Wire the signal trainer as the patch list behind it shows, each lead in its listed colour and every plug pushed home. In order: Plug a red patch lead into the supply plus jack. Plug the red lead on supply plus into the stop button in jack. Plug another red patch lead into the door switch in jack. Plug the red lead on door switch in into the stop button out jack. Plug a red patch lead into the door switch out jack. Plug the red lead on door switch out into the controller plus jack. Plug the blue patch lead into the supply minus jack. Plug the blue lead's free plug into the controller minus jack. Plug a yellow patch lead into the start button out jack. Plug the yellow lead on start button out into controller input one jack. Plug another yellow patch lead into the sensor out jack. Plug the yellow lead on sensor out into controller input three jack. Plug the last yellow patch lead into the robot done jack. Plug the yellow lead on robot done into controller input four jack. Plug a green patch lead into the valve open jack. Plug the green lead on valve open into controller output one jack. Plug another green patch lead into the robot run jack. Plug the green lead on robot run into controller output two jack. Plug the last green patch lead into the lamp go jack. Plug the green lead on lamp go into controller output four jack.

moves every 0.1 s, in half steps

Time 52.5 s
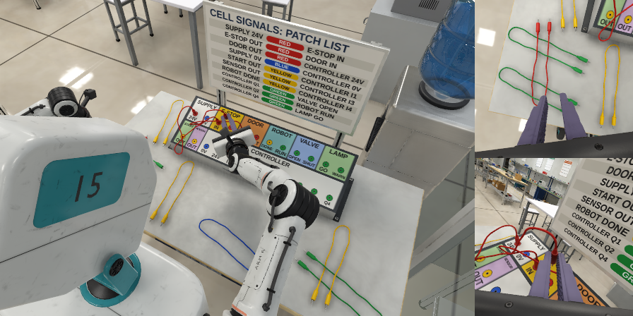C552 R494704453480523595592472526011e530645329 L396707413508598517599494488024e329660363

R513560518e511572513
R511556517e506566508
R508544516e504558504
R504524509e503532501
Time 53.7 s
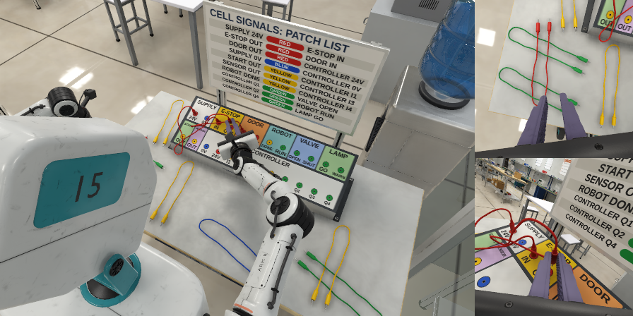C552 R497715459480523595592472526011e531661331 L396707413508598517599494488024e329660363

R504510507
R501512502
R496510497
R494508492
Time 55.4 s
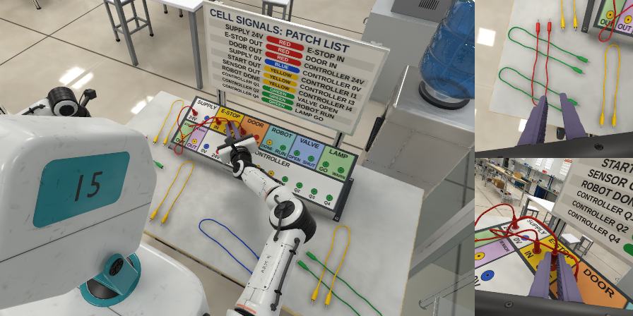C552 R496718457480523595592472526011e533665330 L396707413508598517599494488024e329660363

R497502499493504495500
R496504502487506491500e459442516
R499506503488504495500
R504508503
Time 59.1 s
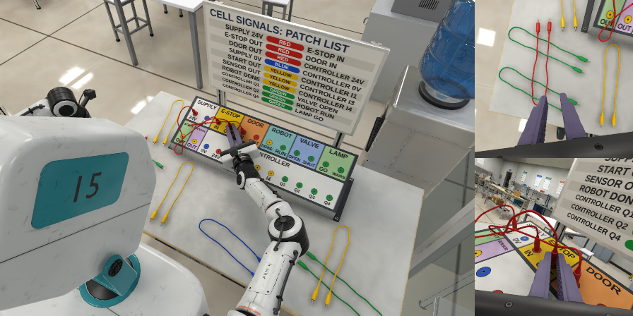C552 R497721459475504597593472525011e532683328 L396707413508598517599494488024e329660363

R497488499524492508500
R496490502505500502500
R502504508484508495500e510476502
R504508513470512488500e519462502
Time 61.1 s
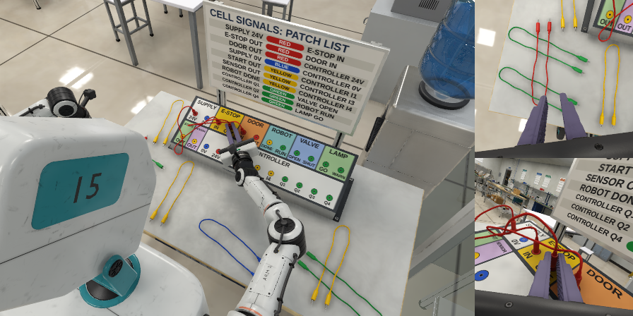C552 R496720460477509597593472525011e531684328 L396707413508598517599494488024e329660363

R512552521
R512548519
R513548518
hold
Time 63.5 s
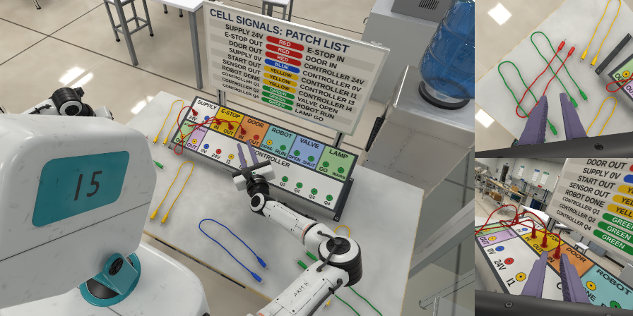C552 R511716431480512597593472522023e559671309 L397712427510596527587478544024e330660364

R582490417497506499500e559476413 L500512527505446482500
R587486419497506499500 L501512529504448480500
R591484422499506498500 L500512527505448479500
R589484423499506498500e537484399 L498512528505448479500
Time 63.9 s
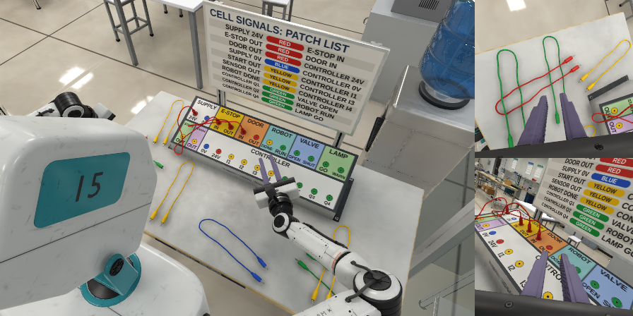C552 R530714412486514598594471518023e571667288 L396714433511593535558465574024e329661363

R585486420497508499500 L498514528503448479500
R584490416497508499500 L499514530504450476500
R586496417497506499500 L501514529503450474500
R592498419497506499500 L501512529503450474500
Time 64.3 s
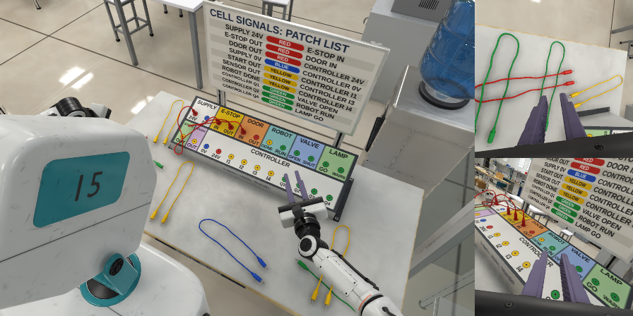C552 R549711394491516598595471513023e576665264 L396717440513590542519457588024e329662363

R584494423499506498500e495500395 L501512529503450474500
R574488428499506498500 L499514530504450471500
R561486443 L498516528504452471500
R548490458 L500514527503454470500
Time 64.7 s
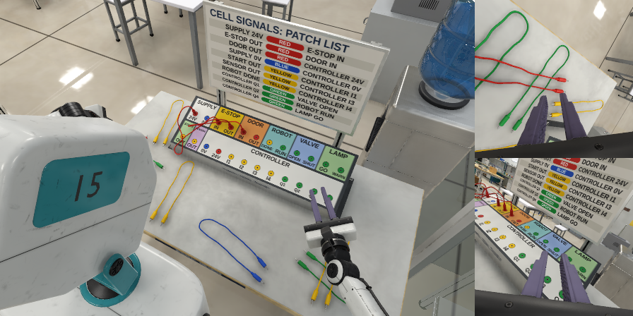C552 R566709378495517598595470510023e574666243 L395720446514586549475455586024e329663363

R529496477 L503514528502454468500
R510498493 L500516527502454468500
R502500499 L498518528502454468500
L498520528501454466500
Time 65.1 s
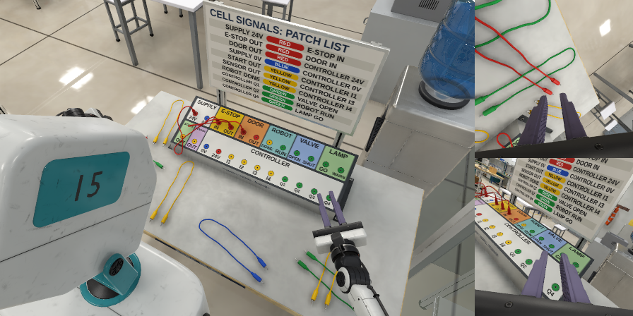C552 R569709375495518598595470510023e573666239 L395724452516582556437465570024e329664363

L503520528500456464500
L503522528500456464500e506498508
L504530531498458465500e512496514
Re503496501 L506538535497460463500e517498521
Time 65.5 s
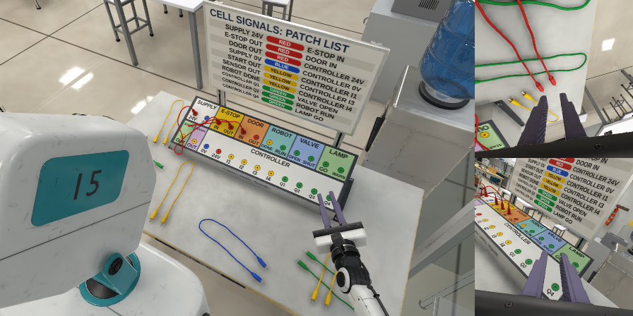C552 R569709375495517598595470510023e573665239 L395730458518577561411486544024e331664365

L503544532497470472500
L502542526499484485500
L503530514
L500512504
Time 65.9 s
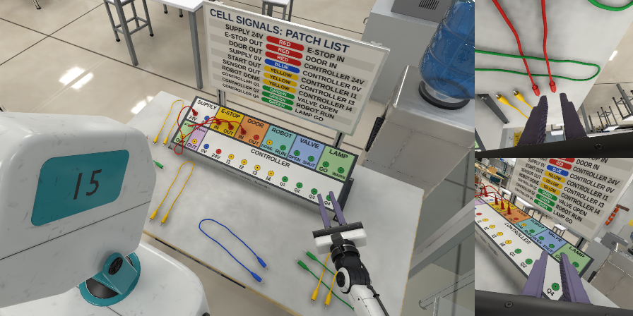C552 R570709375495518598595470510023e573665239 L395739464520575563405499530024e334664369

hold
hold
L501518511500498500500
L503536519498496501500
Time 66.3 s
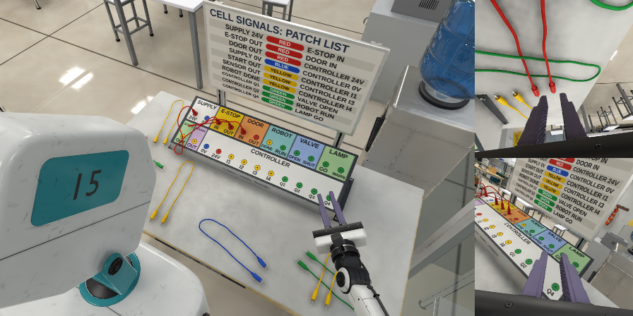C552 R569709375495517598595470510023e573665239 L395740465519575563405499530024e335665370

L503542514
L501534506500498500500
L499518503
hold
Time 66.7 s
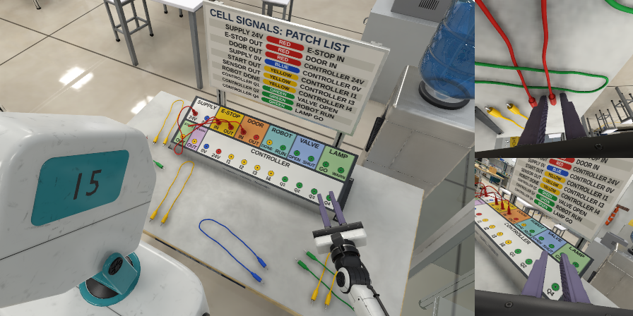C552 R569709375495517598595470510023e573665239 L396747467518576563404499528024e338666374

L500500500
hold
L500500500500500500477
hold
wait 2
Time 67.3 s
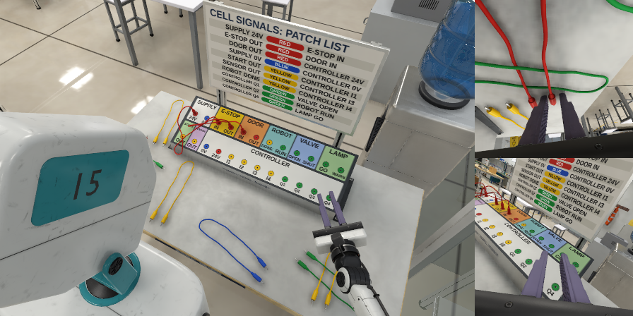C552 R569709375495517598595470510023e573665239 L396747467518576563404499528013e338666374

hold
hold
L500496500
L503468496
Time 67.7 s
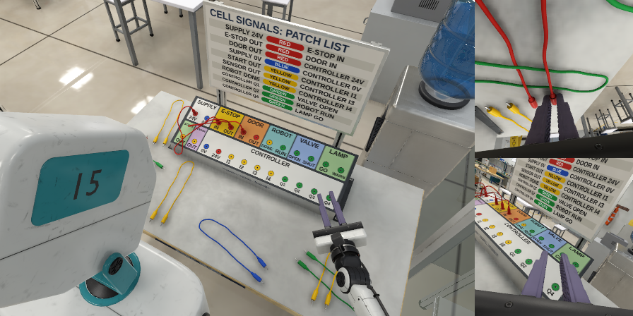C552 R570709375495517598595470510023e573665239 L396746467518576563404499528011e338666374

L506434495
L505406484502502499500
L508388471505506497500
L512380461510510493500
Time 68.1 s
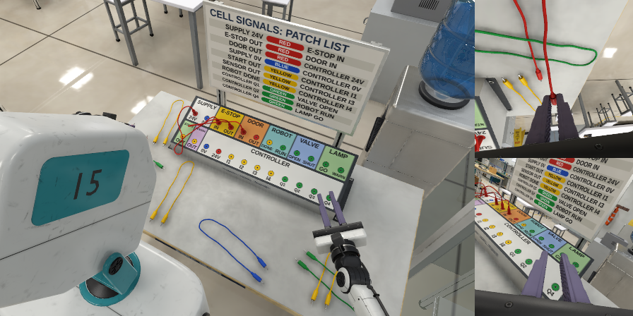C552 R569709375495517598595470510023e573665239 L397724462521573565405500531011e333664368

L518380455515514490500
L520378450524518490500e456512434
L520374446531524491500e457524426
L518378442539528494500
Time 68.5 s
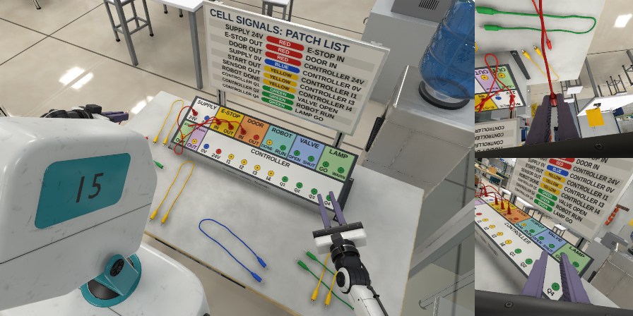C552 R570709375495517598595470510023e573667239 L401698451536557574411498545011e323666353

L520382441544528498500e468534422
L520386441547528501500
L521388443547526506500
R500502500 L515394453547522510500
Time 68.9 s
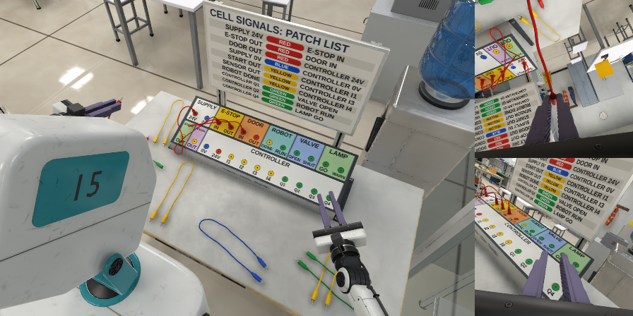C552 R569709375495517598595470510023e573666239 L405673438550531581421477557011e317672338

L511396463545518514500
L507410474538514513500e499510485
L504424480530510512500e497508490
L504430480527508509500e500506496
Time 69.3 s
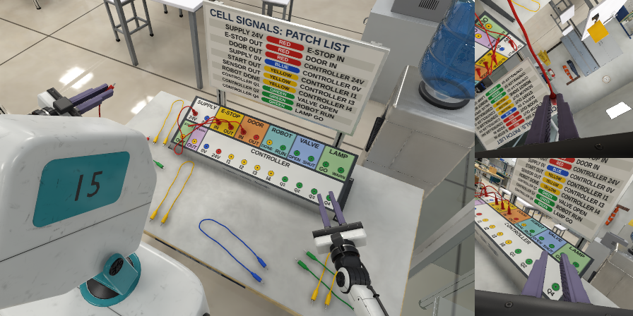C552 R569709375495517598595470510023e573666239 L407653432555515582431454555011e316674333

L507434479525506510500e501504502
L506434477523504511500
L506436477521504512500
L507436474521504512500
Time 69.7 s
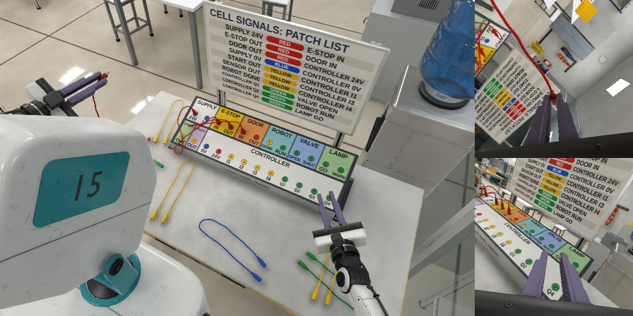C552 R569709375495517598595470510023e573666239 L408639426557505582437439548011e317674334

L508434471522504514500
L510432466521506516500
L514428462522506518500
L516428461522504518500e509486536
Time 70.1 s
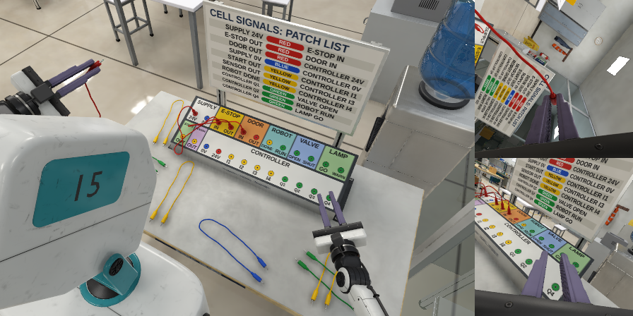C552 R569709375495517598595470510023e573666239 L411623418560499580448424539011e317672338

L520438468521504521500e511482541
L523480488520506522500e505490520
L524522508517506521500e499498498
L514526511511504513500e499502494
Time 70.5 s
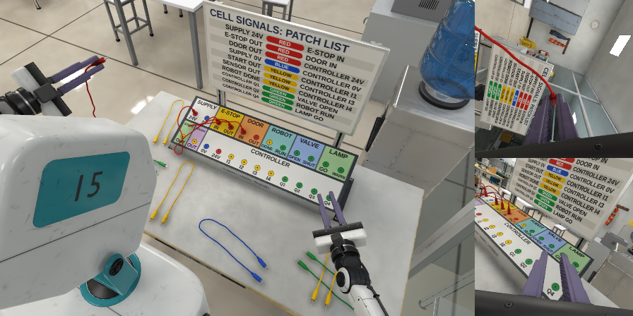C552 R569709375495518598595470510023e573666239 L416621417564499577462412530011e319669343

L504510504504502504500
hold
hold
hold
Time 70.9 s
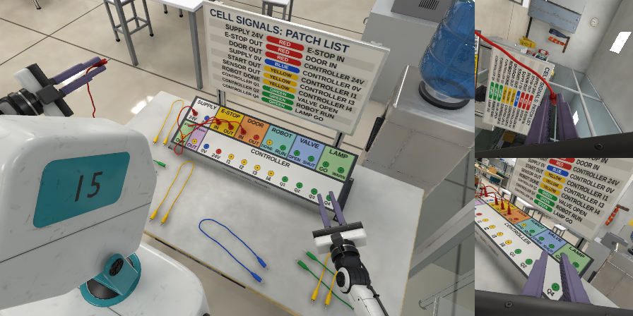C552 R569709375495517598595470510023e573666239 L416622417564498577463412529011e318670342

hold
hold
hold
hold
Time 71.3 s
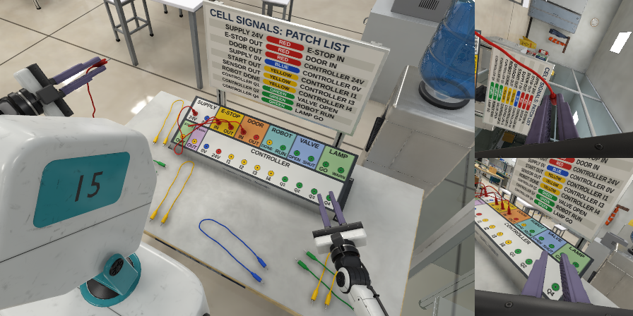C552 R569709375495517598595470510023e573666239 L416622417564498577463412529011e318670342

hold
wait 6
L511484486
L523466471
L533458459
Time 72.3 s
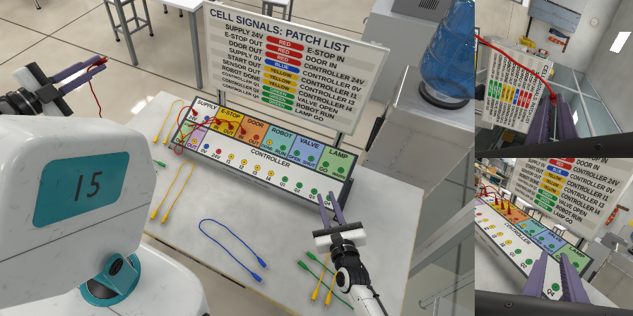C552 R569709375495517598595470510023e573666239 L418618414564498577463412529011e320668346

L538458455
L540460449
L542464446
L544468445
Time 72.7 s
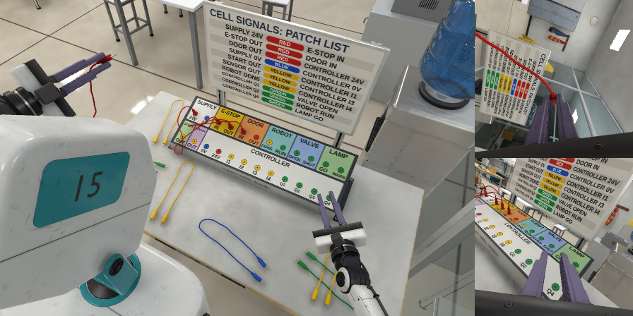C552 R569709375496517598595470510023e573666239 L427609403564498577463412529011e325658357

L544476445
L538482450e533446531
L527486460e525456519
L514492478
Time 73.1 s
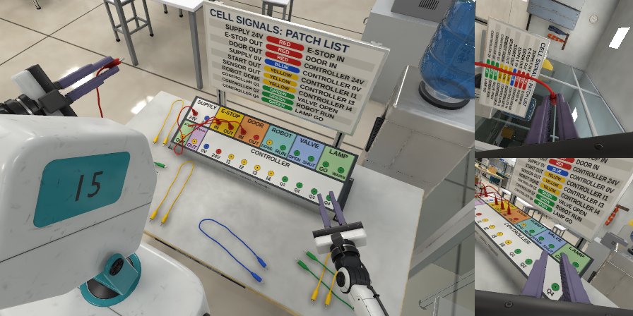C552 R569709375496517598595470510023e573666239 L435605392564498577463412529011e333647365

L504500496
hold
hold
hold
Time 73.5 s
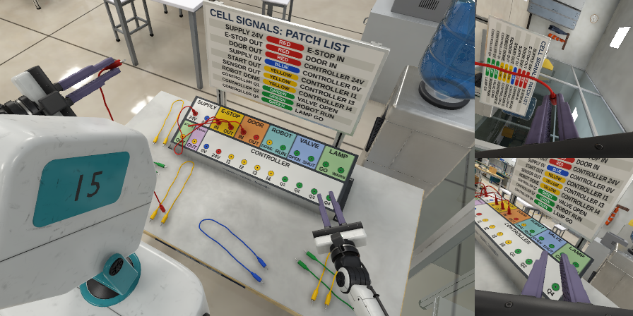C552 R569709375495517598595470510023e573666239 L436605391564498577463412529011e334646366

hold
hold
hold
hold
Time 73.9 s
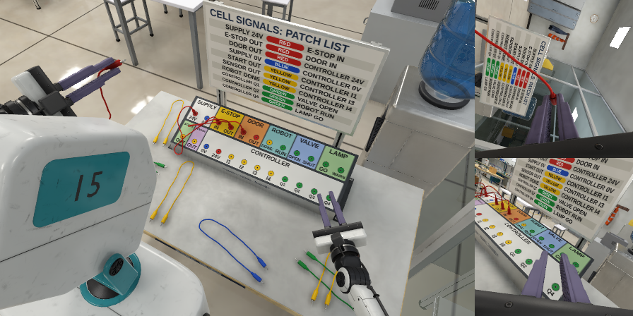C552 R569709375495517598595470510023e573666239 L436605391564498577463412529011e334646366

hold
hold
hold
hold
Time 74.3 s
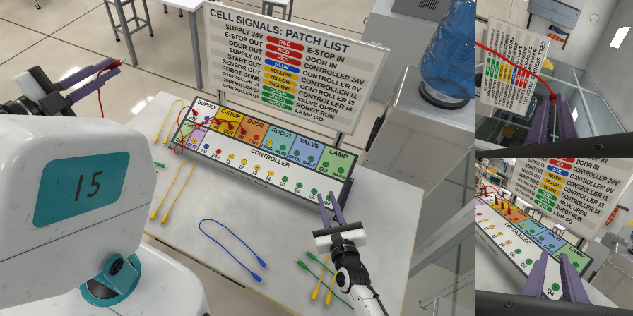C552 R569709375495517598595470510023e573666239 L436605391564498577463412529011e334646366

hold
hold
hold
hold
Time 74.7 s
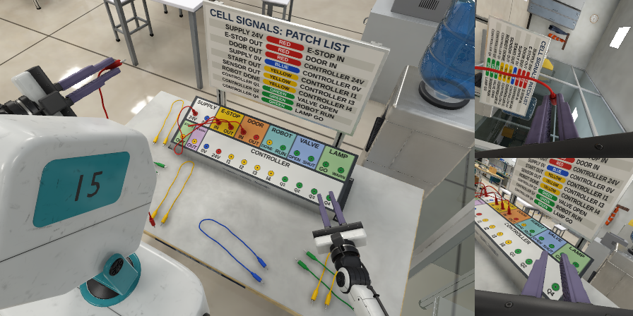C552 R569709375495517598595470510023e573666239 L436605391564498577463412529011e334646366

hold
hold
hold
hold
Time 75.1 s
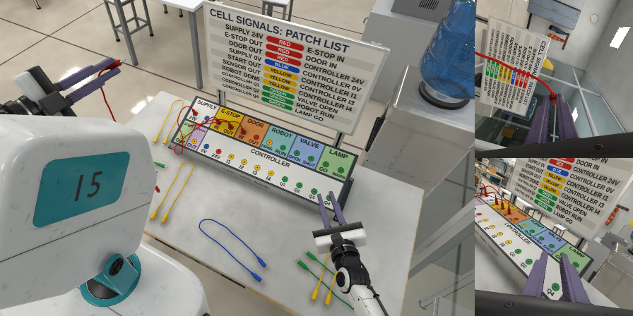C552 R569709375495517598595470510023e573666239 L436605391564498577463412529011e334646366

hold
hold
hold
hold
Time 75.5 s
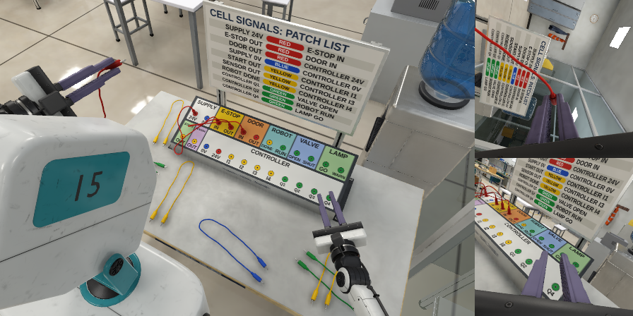C552 R569709375495517598595470510023e573666239 L436605391564498577463412529011e334646366

hold
hold
hold
hold
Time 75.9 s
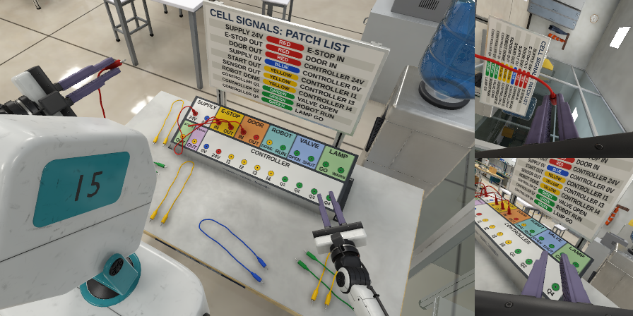C552 R569709375495517598595470510023e573666239 L436605391564498577463412529011e334646366

hold
hold
hold
hold
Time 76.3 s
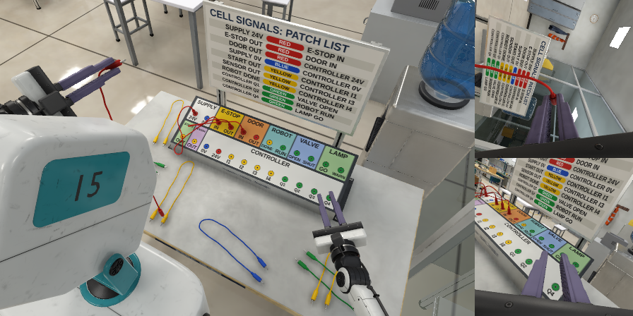C552 R569709375495517598595470510023e573666239 L436605391564498577463412529011e334646366

hold
hold
hold
hold
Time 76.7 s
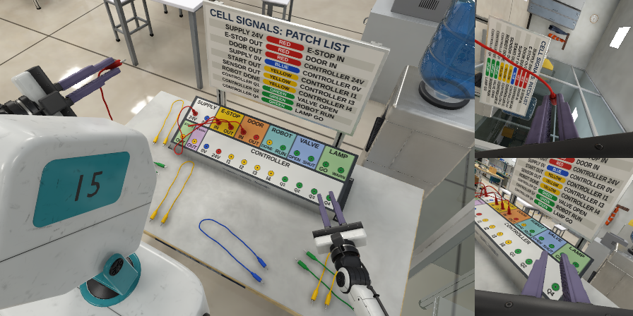C552 R569709375495517598595470510023e573666239 L436605391564498577463412529011e334646366

hold
hold
hold
hold
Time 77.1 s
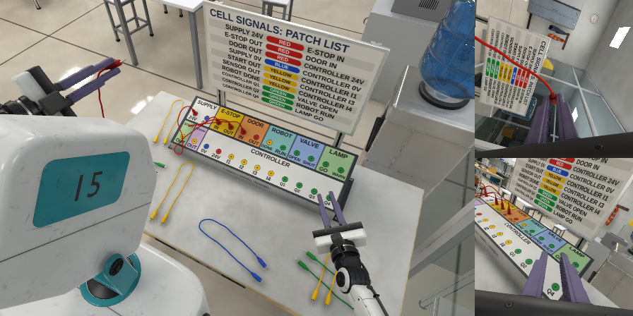C552 R569709375495517598595470510023e573666239 L436605391564498577463412529011e334646366

hold
hold
hold
hold
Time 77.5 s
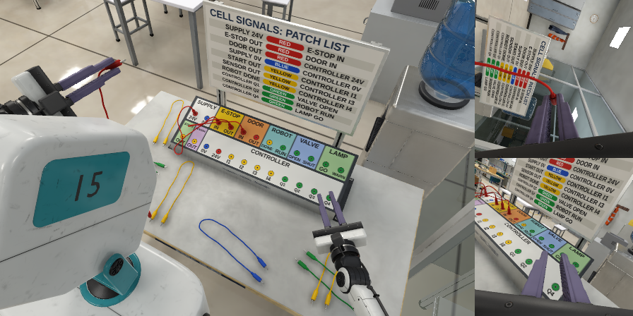C552 R569709375495517598595470510023e573666239 L436605391564498577463412529011e334646366

hold
hold
hold
hold
